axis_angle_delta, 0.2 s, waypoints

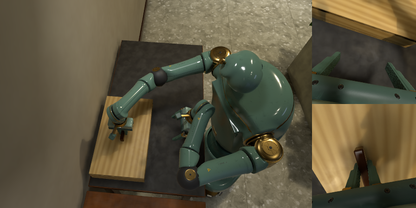R 638 -62 887, 0 0 -100, 95 -31 0, 18. L 387 -15 914, 53 -13 -84, -24 -97 0, 110. Base. Camera 588 438 1958, -12 -50 -86, -97 23 0

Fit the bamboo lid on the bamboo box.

right position: 0.0 0.1 -0.4; gripper: 0.9
left position: 0.0 0.0 0.0; gripper: 11.0
base: 0.0 0.0 0.0
